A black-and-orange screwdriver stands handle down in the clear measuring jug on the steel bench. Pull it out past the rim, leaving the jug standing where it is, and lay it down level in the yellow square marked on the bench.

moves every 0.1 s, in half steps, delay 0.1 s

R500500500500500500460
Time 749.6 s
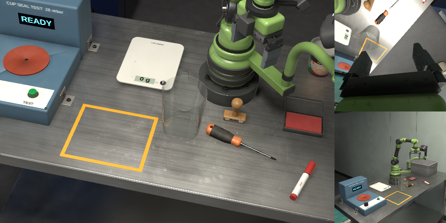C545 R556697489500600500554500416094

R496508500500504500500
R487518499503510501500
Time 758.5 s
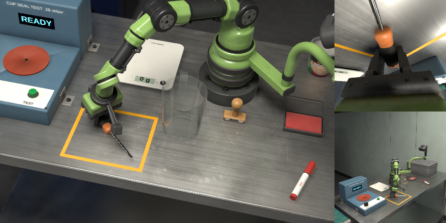C545 R466780514485597521419500442031

hold
R502500499500500500518
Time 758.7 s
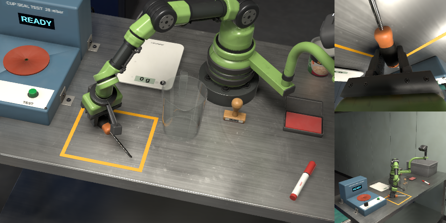C545 R466780514485597521419500442031

hold
hold
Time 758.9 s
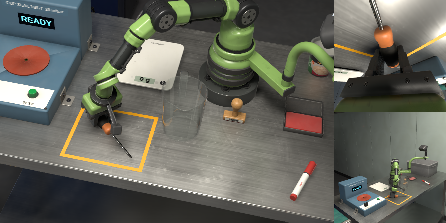C545 R466780514485597521419500442049

R500500500
R500498500
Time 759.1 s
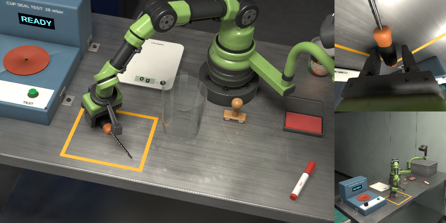C545 R466780514485597521419500442049

R500492500
R501480497500500500540
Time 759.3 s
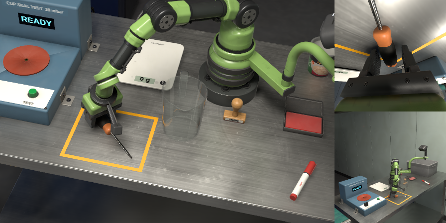C545 R466780514485597521419500442049

R505458496500500500540
R508436492500500500530
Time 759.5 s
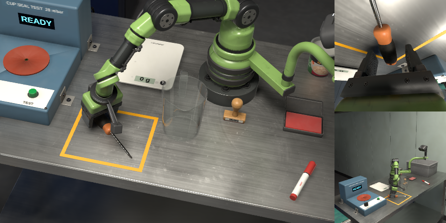C545 R467776513485597521419500442093

R508410492
R508394494
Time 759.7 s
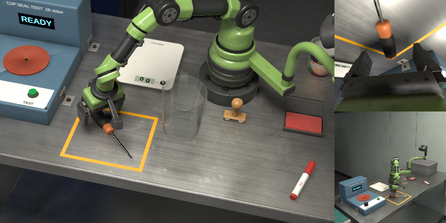C545 R467771513485597521419500442093

R507386497
R506390499
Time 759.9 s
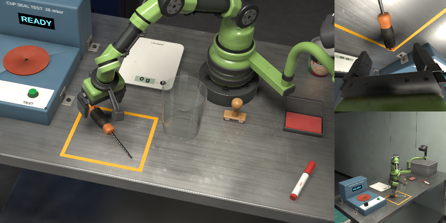C545 R468761512485597521419499442093

R504412498
R502436499
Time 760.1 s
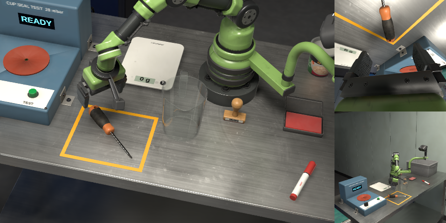C545 R468753512485597521419499442093

R502464499
hold
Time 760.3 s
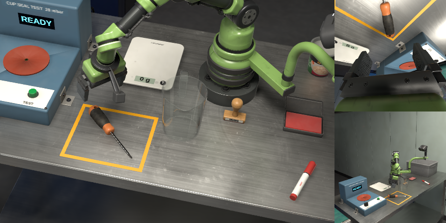C545 R468749512485597521419500442093

hold
hold
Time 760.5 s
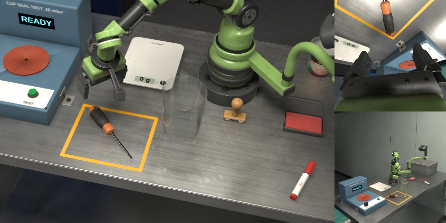C545 R468748512485597521419500442093

hold
hold
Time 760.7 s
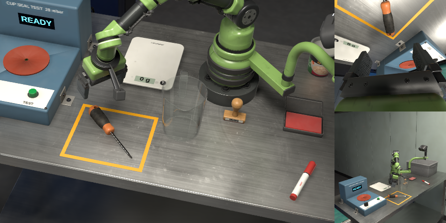C545 R468748512485597521419500442093

hold
hold
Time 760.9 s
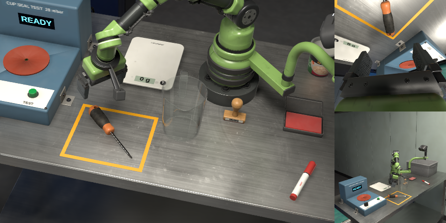C545 R468748512485597521419500442093

hold
hold
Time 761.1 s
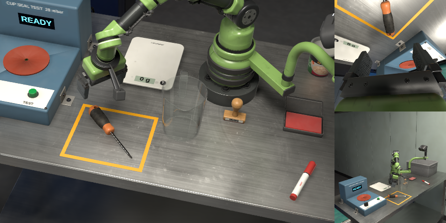C545 R468748512485597521419500442093

hold
hold
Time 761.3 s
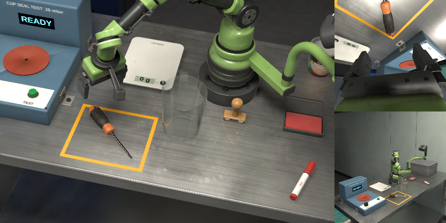C545 R468748512485597521419500442093

done
